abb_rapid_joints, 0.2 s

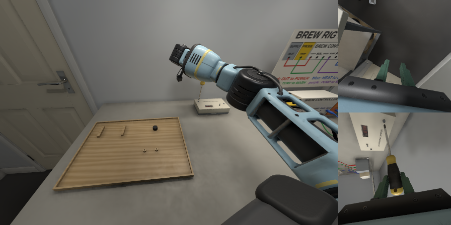R joints 130 25 -90 43 33 -103 88, 706 -481 227, 12 -85 -52, 99 14 0, 32. L joints 135 69 -96 78 93 -98 9, 519 537 105, -1 1 -100, 0 100 1, 30. Torso joints 357. Base. Head -25 36. Camera 211 -37 424, 73 -34 -59, -42 -91 0
T_ROB_R: MoveAbsJ [129.6,25.5,-89.6,42.9,32.7,-102.8,87.6], vmax, fine, tool0;
T_ROB_R: g_MoveTo 32.2;
T_ROB_L: MoveAbsJ [134.5,69.4,-96.0,78.4,92.8,-98.3,9.0], vmax, fine, tool0;
T_ROB_L: g_MoveTo 30.0;
Set_torso [357.1];
Set_base [0.0,0.0,0.0];
Set_head [-25.0,36.0];

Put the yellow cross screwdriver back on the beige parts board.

T_ROB_R: MoveAbsJ [130.7,34.8,-90.0,58.7,34.3,-101.2,86.2], vmax, fine, tool0;
T_ROB_R: g_MoveTo 0.4;
T_ROB_L: MoveAbsJ [134.4,69.4,-96.0,78.5,92.8,-98.2,9.1], vmax, fine, tool0;
Set_base [0.0,0.1,0.0];
